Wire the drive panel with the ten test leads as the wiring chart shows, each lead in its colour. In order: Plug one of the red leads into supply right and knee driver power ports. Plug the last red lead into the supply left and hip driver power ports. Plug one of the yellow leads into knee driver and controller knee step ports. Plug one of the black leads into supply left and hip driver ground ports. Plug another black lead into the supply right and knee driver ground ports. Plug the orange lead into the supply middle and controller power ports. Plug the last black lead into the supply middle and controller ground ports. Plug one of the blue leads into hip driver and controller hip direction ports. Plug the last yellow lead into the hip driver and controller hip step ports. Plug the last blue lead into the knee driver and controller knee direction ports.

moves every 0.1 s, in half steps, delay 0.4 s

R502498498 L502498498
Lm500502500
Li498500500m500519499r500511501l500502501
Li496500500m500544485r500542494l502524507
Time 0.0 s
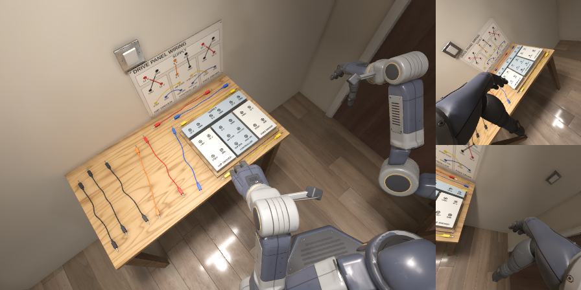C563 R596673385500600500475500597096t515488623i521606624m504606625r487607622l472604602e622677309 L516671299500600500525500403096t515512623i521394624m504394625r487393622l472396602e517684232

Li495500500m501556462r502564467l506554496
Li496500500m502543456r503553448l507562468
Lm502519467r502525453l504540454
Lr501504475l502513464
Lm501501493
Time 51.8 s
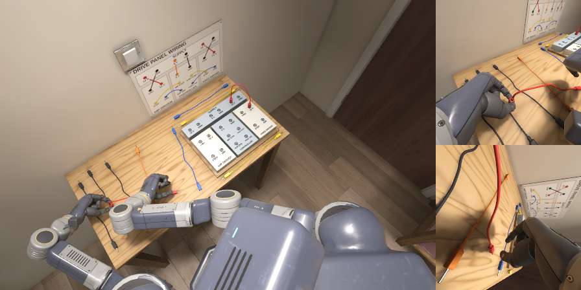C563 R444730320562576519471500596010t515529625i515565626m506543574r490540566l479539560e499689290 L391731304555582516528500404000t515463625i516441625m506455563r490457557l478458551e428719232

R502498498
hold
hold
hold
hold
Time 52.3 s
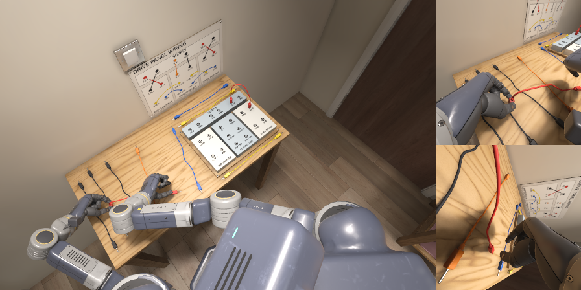C563 R444730320562576519471500596010t515529625i515565626m506543574r490540566l479539560e499689290 L391731304555582516528500404000t515463625i516441626m506455563r490457557l478458551e428719232

hold
hold
hold
hold
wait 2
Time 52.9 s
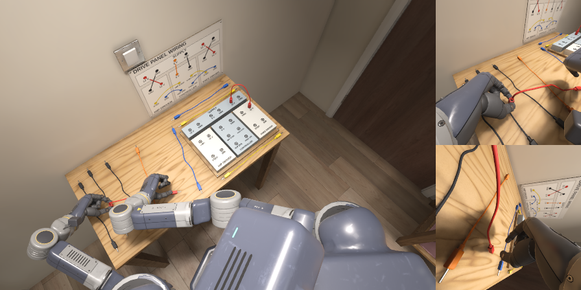C563 R444730320562576519471500596010t515529625i515565626m506543574r490540566l479539560e499689290 L391731304555582516528500404000t515463624i516440626m506455563r490457557l478458551e428719232

hold
hold
hold
hold
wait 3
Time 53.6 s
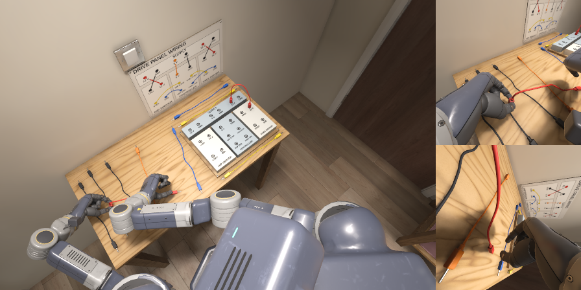C563 R444730320562576519471500596010t515529625i515565626m506543574r490540566l479539560e499689290 L391731304555582516528500404000t515463624i516440626m506455563r490457557l478458551e428719232

hold
hold
hold
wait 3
Lt502492498
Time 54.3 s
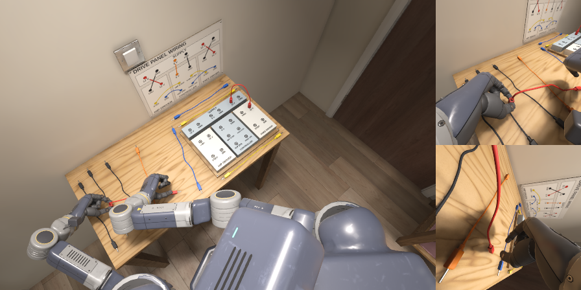C563 R444730320562576519471500596010t515529625i515565626m506543574r490540566l479539560e499689290 L391731304555582516528500404000t515463624i516440626m506455563r490457557l478458551e428719232

hold
hold
hold
hold
hold
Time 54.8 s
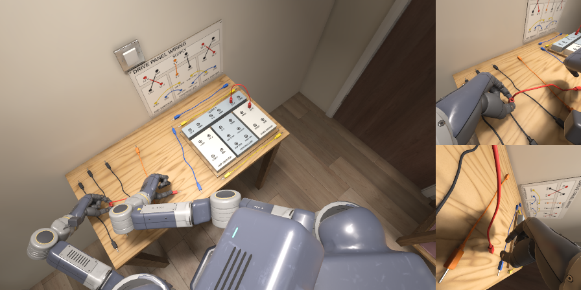C563 R444730320562576519471500596010t515529625i515565626m506543574r490540566l479539560e499689290 L391731304555582516528500404000t515463624i516440626m506455563r490457557l478458551e428719232

hold
hold
hold
hold
hold
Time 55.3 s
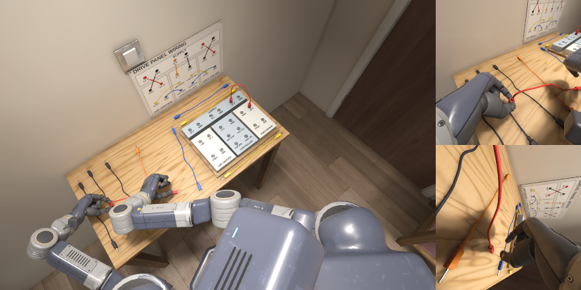C563 R444730320562576519471500596010t515529625i515565626m506543574r490540566l479539560e499689290 L391731304555582516528500404000t516463625i516440626m506455563r490457557l478458551e428719232

hold
hold
hold
hold
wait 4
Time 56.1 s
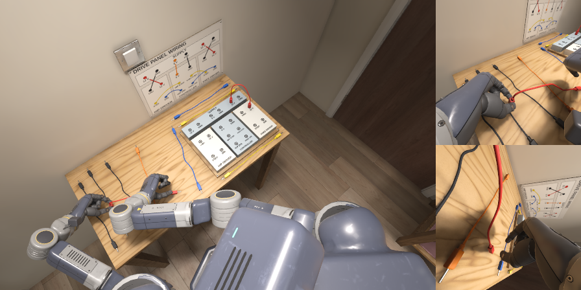C563 R444730320562576519471500596010t515529625i515565626m506543574r490540566l479539560e499689290 L391731304555582516528500404000t516463625i516440626m506455563r490457557l478458551e428719232

hold
hold
hold
hold
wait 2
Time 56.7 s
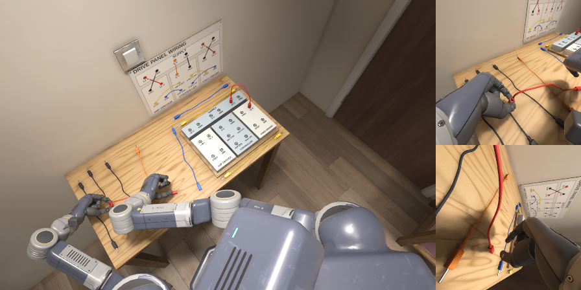C563 R444730320562576519471500596010t515529625i515565626m506543574r490540566l479539560e499689290 L391731304555582516528500404000t516463625i516441625m506455563r490457557l478458551e428719232

Lt500491497
hold
hold
hold
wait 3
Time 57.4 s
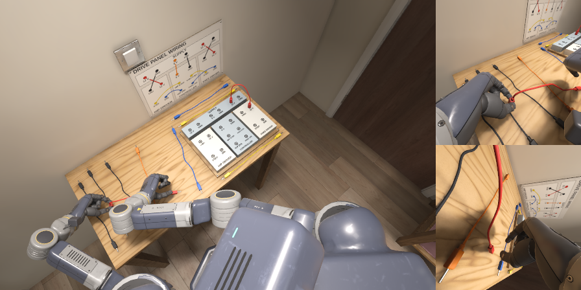C563 R444730320562576519471500596010t515529625i515565626m506543574r490540566l479539560e499689290 L391731304555582516528500404000t515463625i516440626m506455563r490457557l478458551e428719232

hold
hold
hold
hold
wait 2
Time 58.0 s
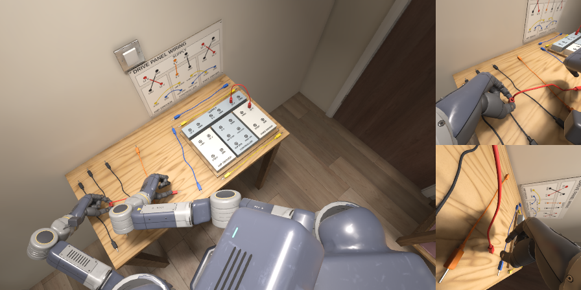C563 R444730320562576519471500596010t515529625i515565626m506543574r490540566l479539560e499689290 L391731304555582516528500404000t515463625i516440626m506455563r490457557l478458551e428719232

hold
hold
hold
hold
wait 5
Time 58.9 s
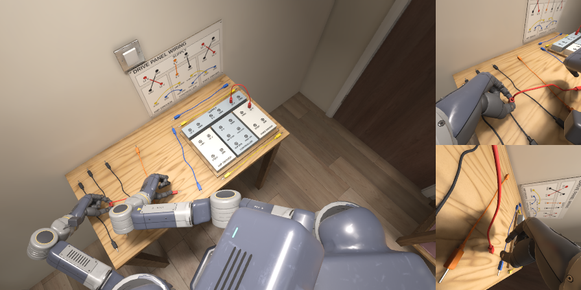C563 R444730320562576519471500596010t515529625i515565626m506543574r490540566l479539560e499689290 L391731304555582516528500404000t515463624i516440626m506455563r490457557l478458551e428719232

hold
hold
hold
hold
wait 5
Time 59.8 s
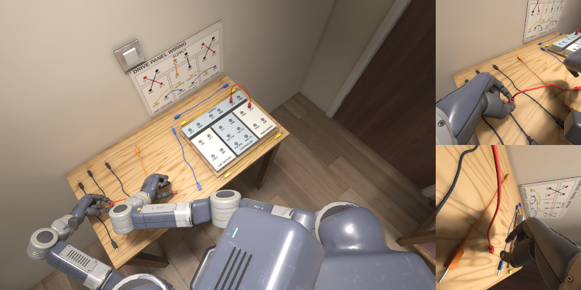C563 R444730320562576519471500596010t515529625i515565626m506543574r490540566l479539560e499689290 L391731304555582516528500404000t515463624i516440626m506455563r490457557l478458551e428719232

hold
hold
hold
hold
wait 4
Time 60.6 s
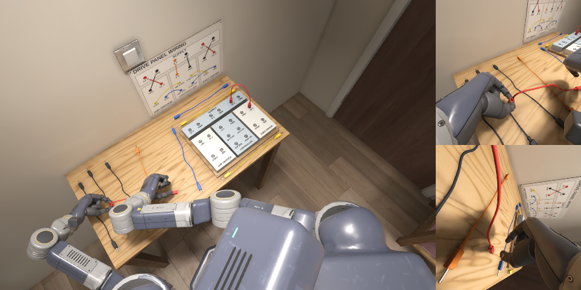C563 R444730320562576519471500596010t515529625i515565626m506543574r490540566l479539560e499689290 L391731304555582516528500404000t515463624i516440626m506455563r490457557l478458551e428719232

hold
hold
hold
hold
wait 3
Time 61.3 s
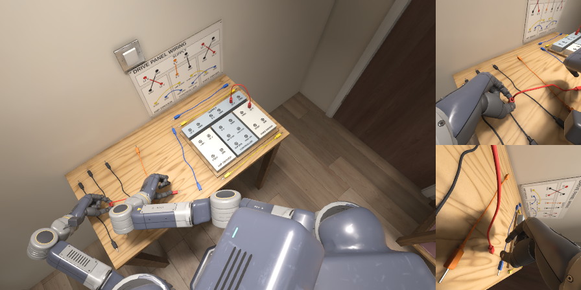C563 R444730320562576519471500596010t515529625i515565626m506543574r490540566l479539560e499689290 L391731304555582516528500404000t515463624i516440626m506455563r490457557l478458551e428719232

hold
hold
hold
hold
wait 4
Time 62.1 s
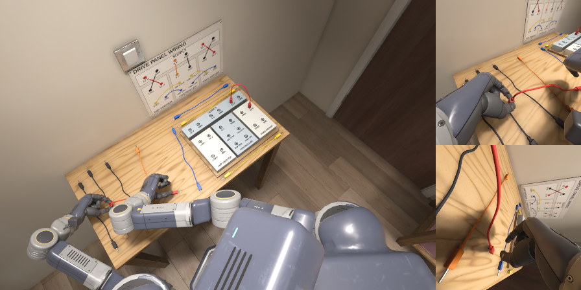C563 R444730320562576519471500596010t515529625i515565626m506543574r490540566l479539560e499689290 L391731304555582516528500404000t515463624i516440626m506455563r490457557l478458551e428719232

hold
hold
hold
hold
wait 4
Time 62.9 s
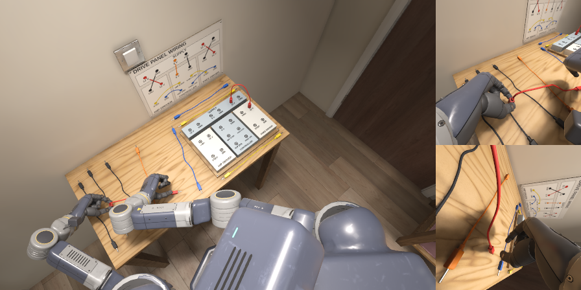C563 R444730320562576519471500596010t515529625i515565626m506543574r490540566l479539560e499689290 L391731304555582516528500404000t515463624i516440626m506455563r490457557l478458551e428719232

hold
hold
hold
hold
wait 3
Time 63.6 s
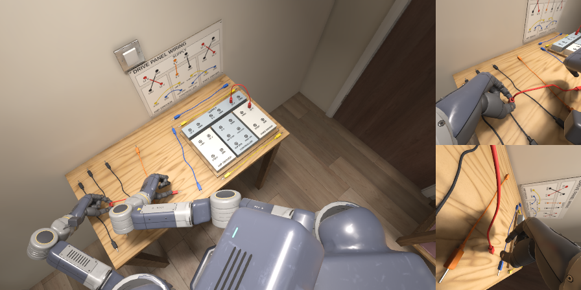C563 R444730320562576519471500596010t515529625i515565626m506543574r490540566l479539560e499689290 L391731304555582516528500404000t515463624i516440626m506455563r490457557l478458551e428719232

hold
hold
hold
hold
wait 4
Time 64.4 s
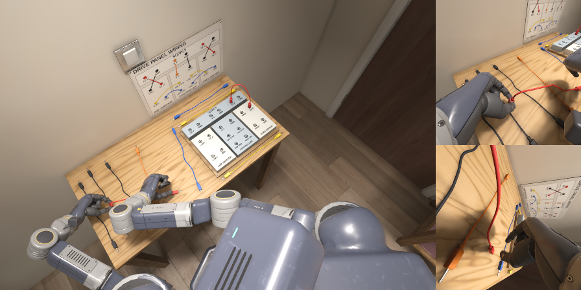C563 R444730320562576519471500596010t515529625i515565626m506543574r490540566l479539560e499689290 L391731304555582516528500404000t515463624i516440626m506455563r490457557l478458551e428719232

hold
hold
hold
Lt502492498
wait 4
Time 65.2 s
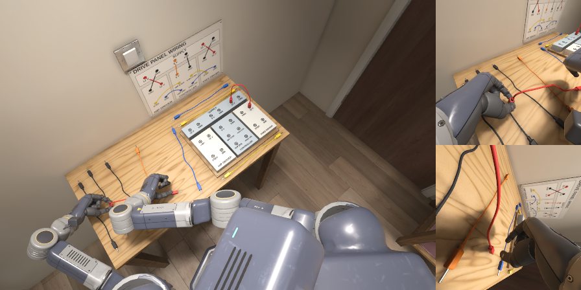C563 R444730320562576519471500596010t515529625i515565626m506543574r490540566l479539560e499689290 L391731304555582516528500404000t515463624i516440626m506455563r490457557l478458551e428719232

hold
hold
hold
Lt500492497
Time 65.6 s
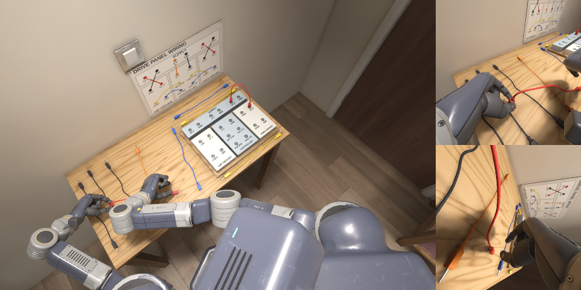C563 R444730320562576519471500596010t515529625i515565626m506543574r490540566l479539560e499689290 L391731304555582516528500404000t516463625i516440626m506455563r490457557l478458551e428719232

hold
hold
hold
hold
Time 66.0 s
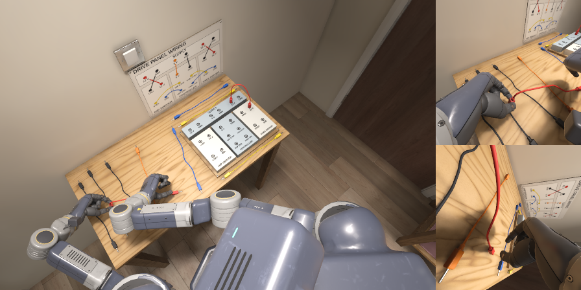C563 R444730320562576519471500596010t515529625i515565626m506543574r490540566l479539560e499689290 L391731304555582516528500404000t516463625i516440626m506455563r490457557l478458551e428719232

hold
hold
hold
hold
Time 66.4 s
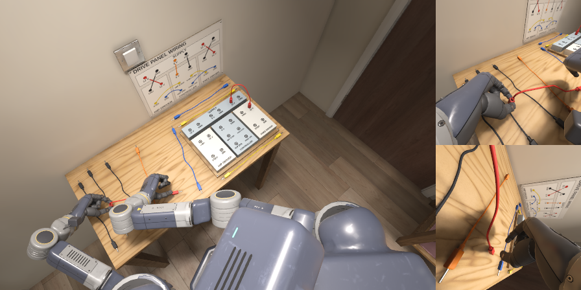C563 R444730320562576519471500596010t515529625i515565626m506543574r490540566l479539560e499689290 L391731304555582516528500404000t516463624i516440625m506455563r490457557l478458551e428719232

hold
hold
hold
hold
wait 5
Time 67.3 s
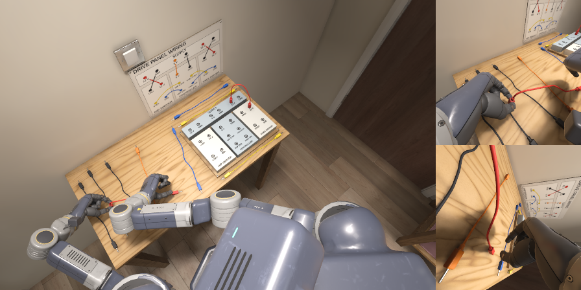C563 R444730320562576519471500596010t515529625i515565626m506543574r490540566l479539560e499689290 L391731304555582516528500404000t516463624i516440625m506455563r490457557l478458551e428719232

hold
hold
hold
Lt499492498i501509497
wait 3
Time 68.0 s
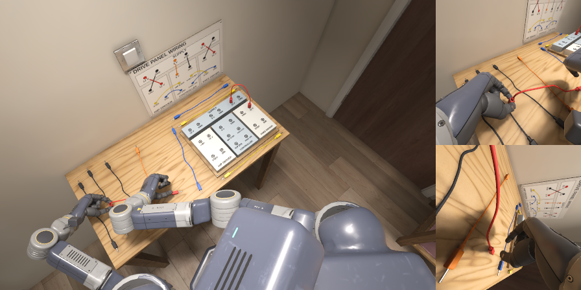C563 R444730320562576519471500596010t515529625i515565626m506543574r490540566l479539560e499689290 L391731304555582516528500404000t516463624i516440625m506455563r490457557l478458551e428719232

hold
hold
Lt502491498
hold
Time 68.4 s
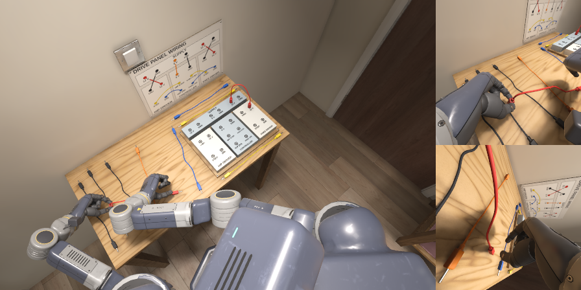C563 R444730320562576519471500596010t515529625i515565626m506543574r490540566l479539560e499689290 L391731304555582516528500404000t514463625i516441625m506455563r490457557l478458551e428719232

hold
hold
hold
hold
